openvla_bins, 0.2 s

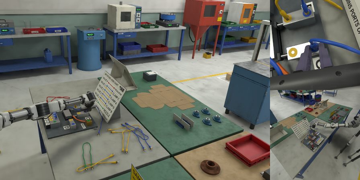R -381 158 1818, -31 46 83, 90 -14 41, 18. Base. Camera 1003, 5 -90 -43

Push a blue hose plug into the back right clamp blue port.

128 128 128 128 128 128 57 128 128 128
